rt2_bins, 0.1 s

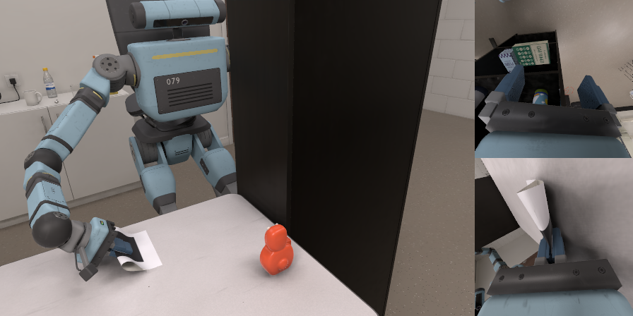R 672 -449 20, 5 76 -65, -4 -64 -76, 2. L 420 490 401, 0 0 -100, 27 96 0, 94. Camera 1385 -536 542, -79 47 -41, 53 85 -5

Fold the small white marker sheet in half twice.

0 128 127 129 128 128 128 201 128 128 128 128 128 128 0
